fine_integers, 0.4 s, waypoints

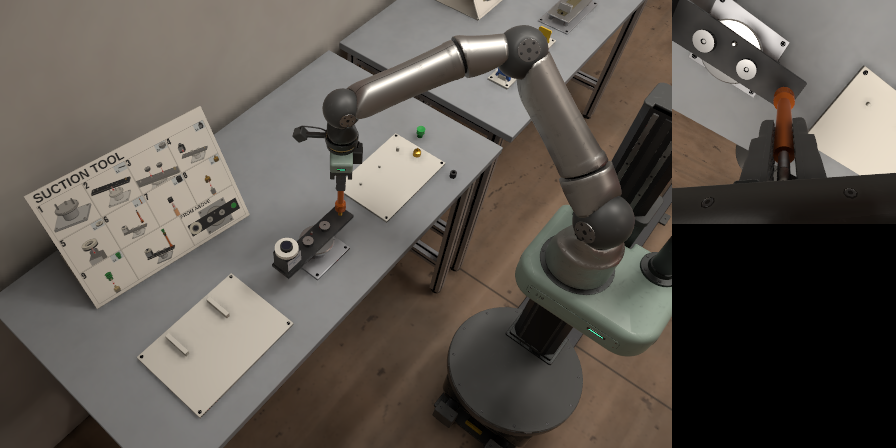R 282 -498 188, -1 0 -100, -76 -65 0, 14. Base. Camera 971 69 1249, -45 -38 -81, -66 75 1
28179,-49755,18787,28508,-13179,-149,1411,0,0,0

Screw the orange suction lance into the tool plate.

28054,-49832,18444,28511,-13206,-115,726,-23,-2,1
